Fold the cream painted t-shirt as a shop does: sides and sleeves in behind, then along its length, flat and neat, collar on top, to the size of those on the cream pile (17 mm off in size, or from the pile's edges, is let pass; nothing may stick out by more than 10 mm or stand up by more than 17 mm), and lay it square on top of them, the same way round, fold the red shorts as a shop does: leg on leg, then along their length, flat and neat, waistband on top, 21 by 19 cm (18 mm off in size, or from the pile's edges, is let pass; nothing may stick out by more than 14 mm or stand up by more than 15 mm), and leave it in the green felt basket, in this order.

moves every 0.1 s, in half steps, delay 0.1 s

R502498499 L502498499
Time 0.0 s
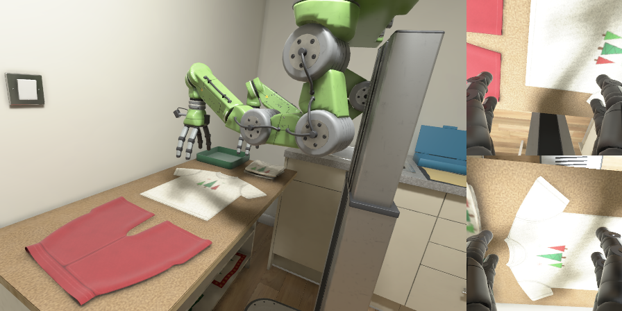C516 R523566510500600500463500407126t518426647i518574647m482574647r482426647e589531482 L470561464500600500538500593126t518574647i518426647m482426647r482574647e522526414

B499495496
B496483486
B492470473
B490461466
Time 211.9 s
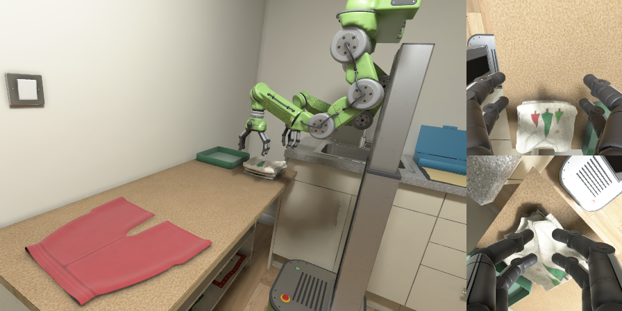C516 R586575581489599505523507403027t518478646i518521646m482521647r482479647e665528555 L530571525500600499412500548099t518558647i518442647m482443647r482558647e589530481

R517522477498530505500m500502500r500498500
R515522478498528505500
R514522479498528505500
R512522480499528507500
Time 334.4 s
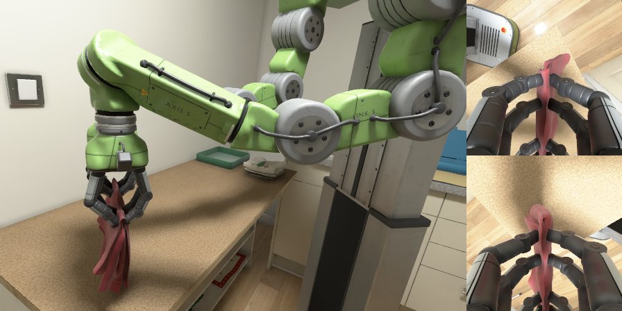C516 R442561371501600500590499543003t518489645i518508643m482510644r482490644e502515416 L454561345502600499410501456003t518511645i518493643m482491644r482510645e529515348

R519498461498528498500 L492498451498528502500
R517498461498528498500 L490498451498528502500
R519498461498528498500 L492500451498528502500
R519498461498528498500 L492498453498528502500
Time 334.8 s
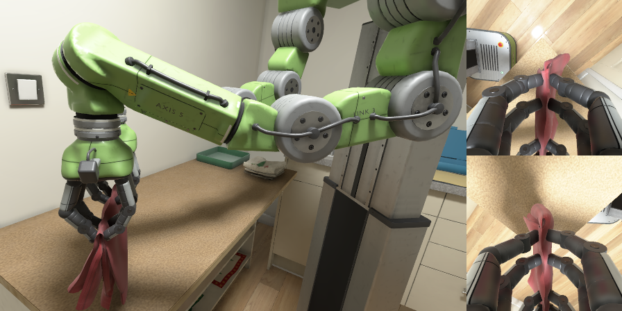C516 R445561363503600499597497524003t517489645i518508643m482510644r482490644e502514411 L452561334501600498403501475002t519511645i518493643m482492644r482510645e527513345

R517498459499530496500 L492498453498528502500
R517498459499530496500 L490498453498528502500
R519498457499528496500 L491500455498528502500
R519498457497528495500 L491498457498528502500
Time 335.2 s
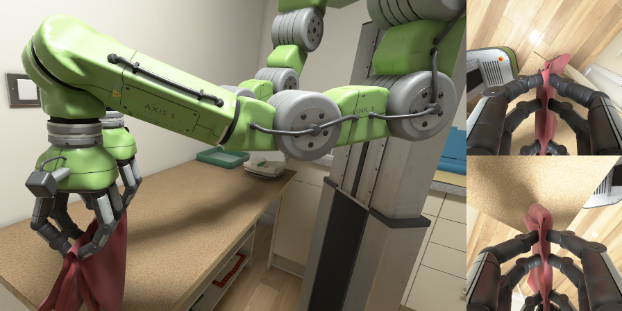C516 R448561354506600498600495504003t517489645i518508643m482510644r482490644e501513406 L450561325500600497400500495002t519511645i518493643m482492644r482510645e525512341

R519498457497528495500m500473485 L491498457496528501500
R517496459497528497500 L491496457496528501500
R517496457497528497500 L490498459498528502500
R518498455497528495500 L490498459498528502500
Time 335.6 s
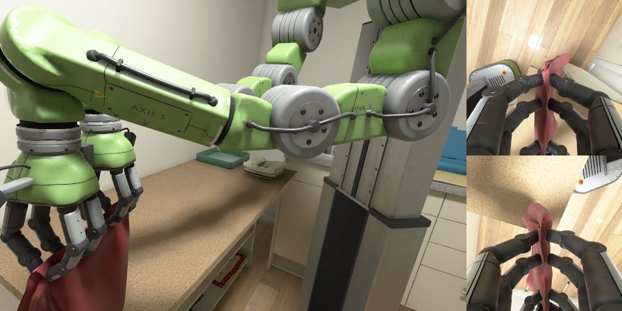C516 R452561344508600495598492484002t517489645i518508643m482509644r482490644e500512402 L447561315499600495401500515002t519511645i518493643m482492644r482510645e522510338

R518498455495528495500t501520490 L492498459498528502500
R518498455495528495500 L492498459497528503500t500481490
R518498455495528497500 L492498461497528503500
R518498453495528497500r500528484 L492498461497528503500
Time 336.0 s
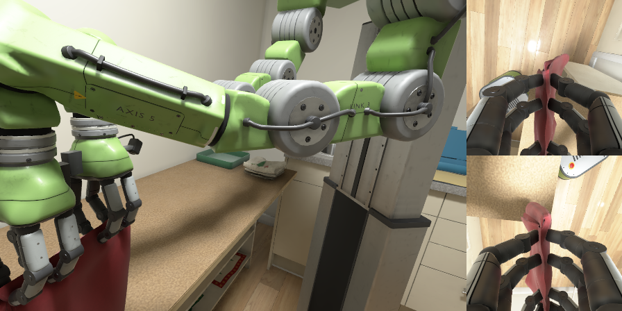C516 R455561334510599491593488465002t518489645i518508643m482509644r482490644e500510397 L445561306497600495406499535002t519511645i518493643m482492644r482510645e520509334

R518498453493528496500 L491498463497530503500
R516498452493528494500 L491496463497528503500
R516498452493528494500 L493496466497528503500
R516496454493528496500 L495498468497526503500
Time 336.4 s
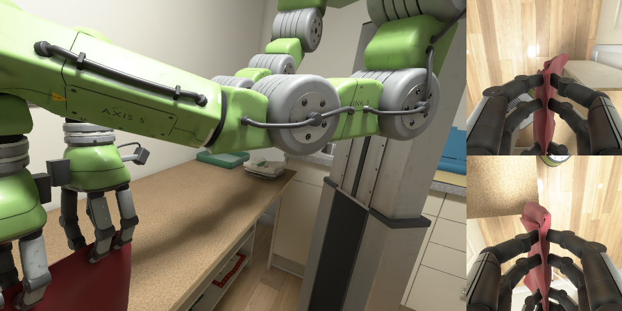C516 R458562323511598486584483448002t518489645i518508643m482510644r482490644e500507392 L443561298494600494415498553001t519511645i518493643m482492644r482510645e518507331

R515498460492524498500m500472484 L494500470498524502500
R514498464494522499500 L496496472498522502500
R511498468495520497500 L497498477499518504500
R511496470494518499500r500529484 L498498481499516504500
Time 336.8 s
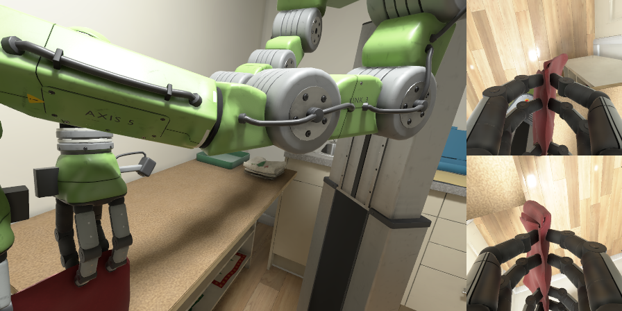C516 R460562314510598480574479436002t518489645i518508643m482509644r482490644e500505389 L441561292492600495424497565002t519511645i518493643m482492644r482510645e517506328

R509498475494514499500 L499498485498514502500
R509496479494512499500 L499496487498514502500
R507498487496510499500i500474485 L498498489500510502500
R504498489496508499500 L500498492500508502500
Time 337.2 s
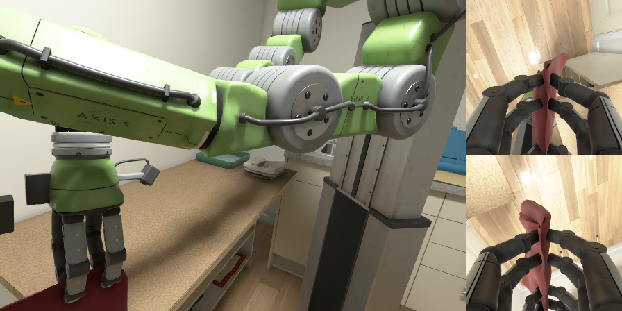C516 R462562309509597477567477430002t518489645i518508643m482510644r482490645e501504387 L441562289490599495431497572002t519511645i518493643m482492644r482510645e516505326

R504498493498506500500
L502496498500504502500
L502498500
R503496503 L502498502
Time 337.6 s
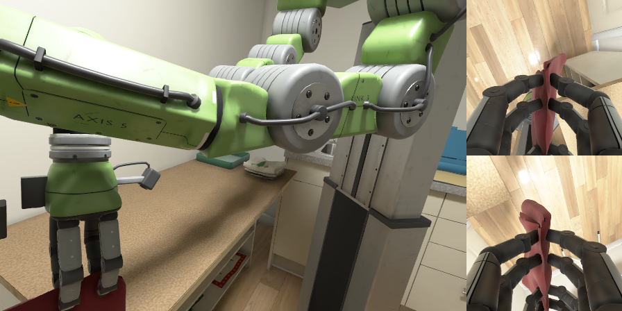C516 R462562307509597476566476428002t518489645i518508643m482510644r482490645e501503386 L440562288489599496433496574001t519511645i518493643m482492644r482510645e517505325

hold
hold
hold
hold
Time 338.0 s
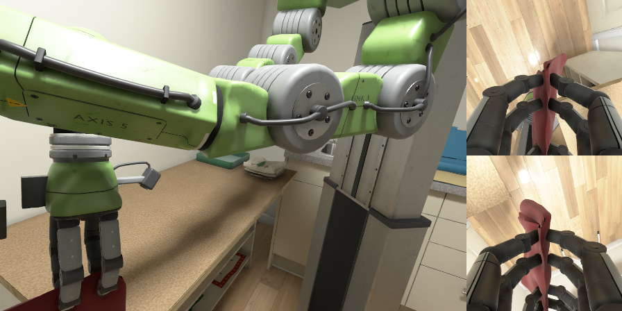C516 R462562307509597476566476428002t518489645i518508643m482510644r482490645e501503386 L440562288489599496433496574001t519511645i518493643m482492644r482510645e516505325

R503496505
R503496507 L503496505
hold
hold
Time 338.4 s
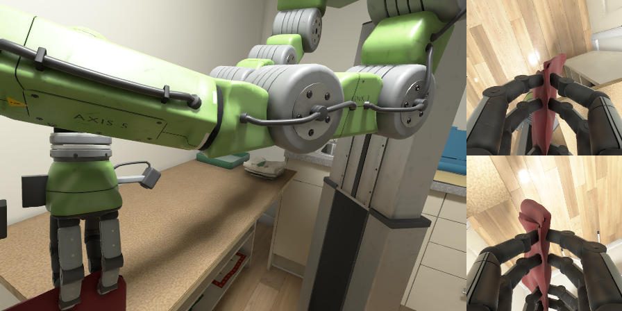C516 R462562308509597476566476428002t518489645i518508643m482510644r482490645e501504387 L440561288489599495433496574001t519511645i518493643m482492644r482510645e517505326

hold
hold
hold
B499498494
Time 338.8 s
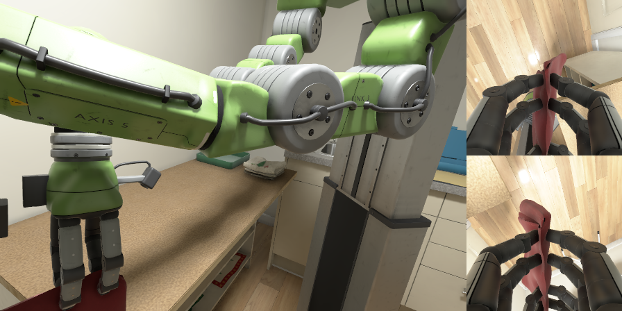C516 R462562308509597476566476428002t518489645i518508643m482510644r482490645e501504387 L440561288489599495433496574001t519511645i518493643m482492644r482510645e517505326

B498493483
R503496507498502500500 B496488468
L500496510498500500500 B494483455
B492479444
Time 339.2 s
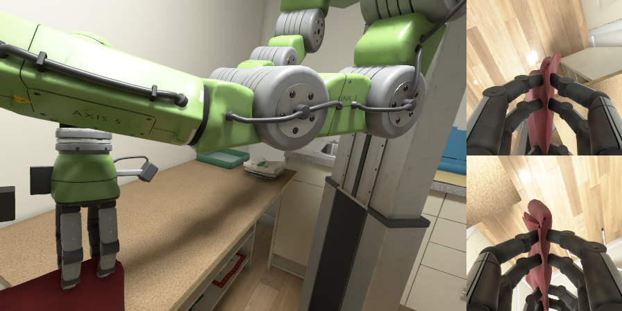C516 R455562321507597475559476423002t518489645i518508643m482509644r482490645e501505397 L432562303489599497439496579001t519511645i518493643m482492644r482510645e511505335

B491474435
B490472427
B489471422
B488470421
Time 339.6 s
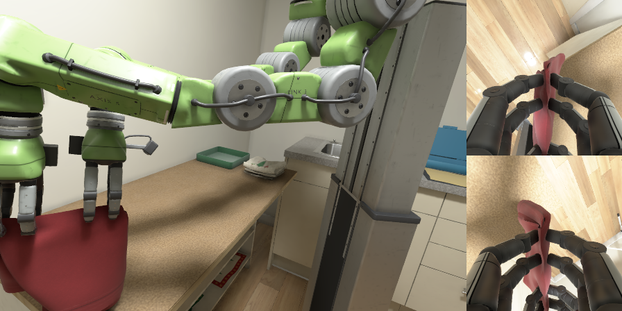C516 R444562359502596473542475413002t518489645i518507643m482509644r482490645e504504423 L417561346489599498456497590001t519511645i518494643m482492644r482510645e501505360

B488470421
B489472425
B490474430
B491476438
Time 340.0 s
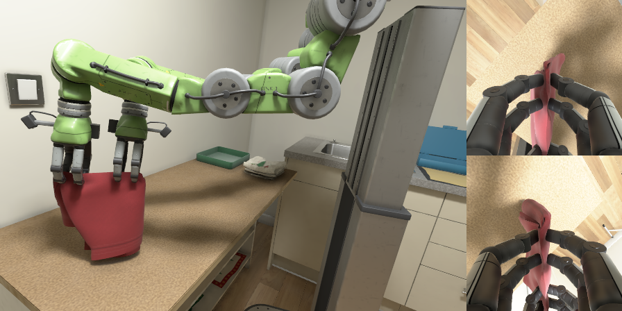C516 R440561399496596474523475406002t518489645i518507643m482509644r482490645e513504450 L412561393489599501477497597001t519511645i518494643m482492644r482510645e497505389

B493480448
B495485461
B496491474
B498495488
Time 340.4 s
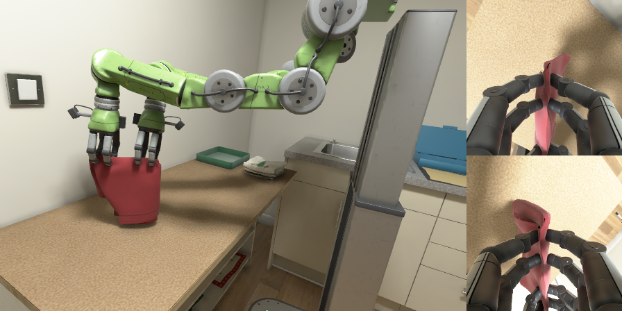C516 R442561423492596474511475404002t518489645i518507643m482509644r482490645e520504464 L413561419489599502488497599001t519511645i518494643m482492644r482510645e497505405

B501497491
B503493484
B505488469
R505498511500500500500 B507482455
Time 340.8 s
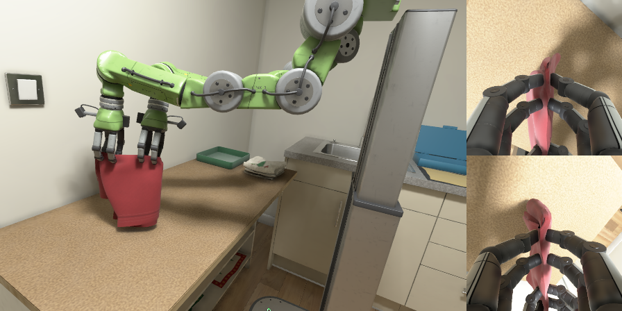C516 R442562430492597476507476403002t518489645i518507643m482509644r482490645e522504470 L412562428489599504493496600001t519511645i518494643m482492644r482511645e496505412

B508477443
B509473434
B510470427
Rt501521489 B510468423
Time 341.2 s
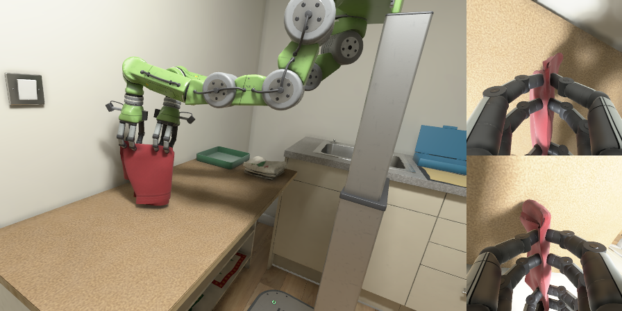C516 R444562465488597477492476403002t518489645i518507643m482509644r482490645e528505486 L415562467489599504509497600001t519511645i518494643m482492644r482511645e494505432

B510468421
B510469422
B510470425
Lm500526485 B509472432
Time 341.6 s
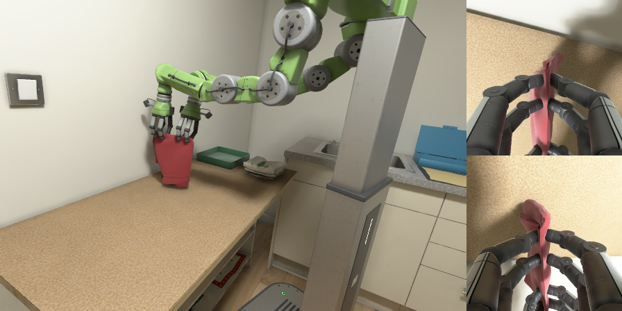C516 R456562508483597480470476408002t518489645i518507643m482509644r482490645e543504511 L429561517491599507531496595001t519511645i518494643m482493643r482511645e498505466

B508476441
B507481452
B505486464
B503492478
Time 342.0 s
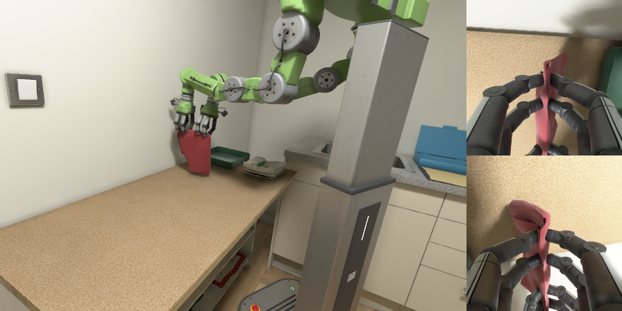C516 R473562541480596483455475414002t518489645i518507643m482509644r482490645e560504530 L447561554492599508547497588001t519511645i518494643m482493643r482511645e508505495

hold
hold
hold
L501498498
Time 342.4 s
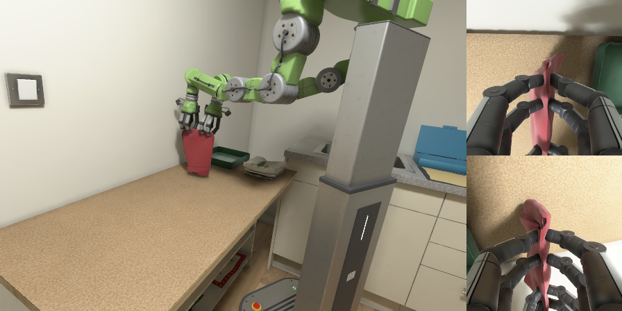C516 R474562542480597484454476415002t518489645i518507643m482509644r482490645e561504531 L448561556492599508548496588001t519511645i518494643m482493643r482511645e509505497

hold
hold
hold
hold
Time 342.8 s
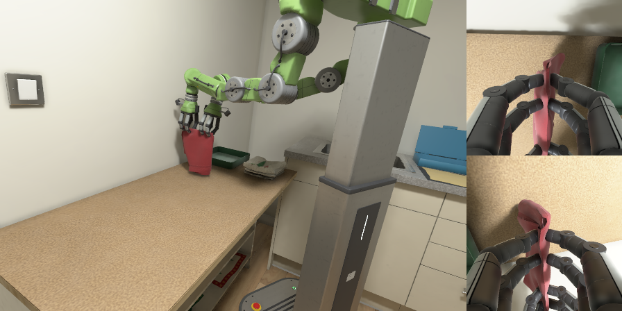C516 R474562542480597484454476415002t518489645i518507643m482509644r482490645e561504531 L448561556492599508548497588001t519511645i518494643m482493643r482511645e509505497

hold
hold
hold
hold
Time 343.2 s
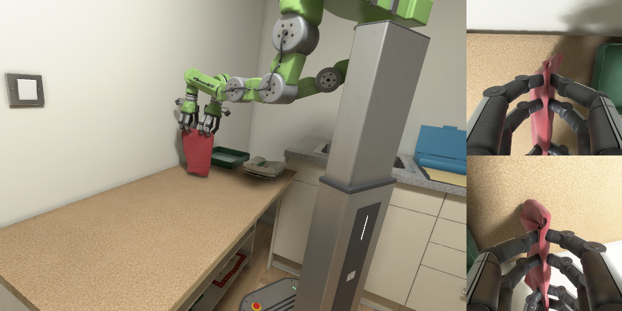C516 R474562542480597484454476415002t518489645i518507643m482509644r482490645e561504531 L448561556492599508548496588001t519511645i518494643m482493643r482511645e509505497

hold
hold
hold
hold
